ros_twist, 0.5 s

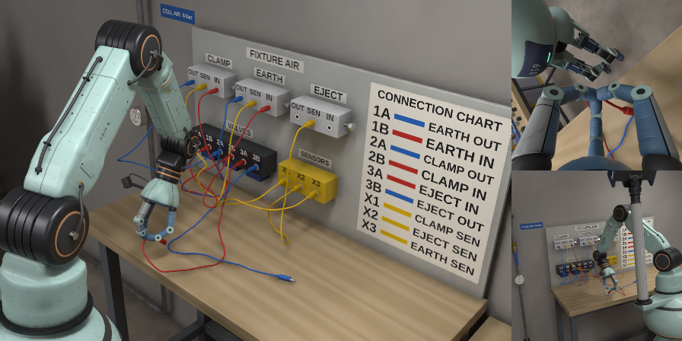R 287 156 74, -58 -10 -81, 80 14 -59, 0, tips 0 -6 133, 7 3 133, -7 3 133. Base. Camera -397 -860 880, 64 61 -46, 69 -72 0

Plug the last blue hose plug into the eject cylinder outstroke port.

twist: {linear: {x: 0.048, y: 0.079, z: -0.007}, angular: {x: 0.01, y: 0.00, z: 0.93}}
gripper: {position: 0.000}
thumb: {thumb_x: 0.000, thumb_y: 0.000, thumb_z: 0.000}
index: {index_x: 0.000, index_y: 0.000, index_z: 0.000}
middle: {middle_x: 0.000, middle_y: 0.000, middle_z: 0.000}
cmd_vel: {linear: {x: 0.000, y: 0.000}, angular: {z: 0.000}}
